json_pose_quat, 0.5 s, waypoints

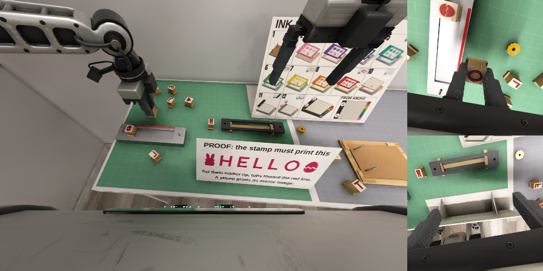R 349 -202 245, 0 0 -100, 0 -100 0, 110. L 410 174 88, 1 0 -100, 100 -6 1, 25. Base. Head 0 59. Camera 108 0 418, 52 0 -86, 0 -100 0
{"right": {"position": [0.349, -0.202, 0.245], "rotation": [0.001, -1.000, 0.000, 0.000], "gripper": 0.110}, "left": {"position": [0.410, 0.174, 0.088], "rotation": [0.002, 0.728, 0.686, 0.004], "gripper": 0.025}, "base": [0.000, 0.000, 0.000], "head": [0.001, 1.029]}

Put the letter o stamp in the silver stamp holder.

{"right": {"rotation": [0.000, -1.000, 0.000, 0.000]}, "left": {"position": [0.356, 0.211, 0.075], "rotation": [0.000, 0.731, 0.683, 0.001], "gripper": 0.020}}
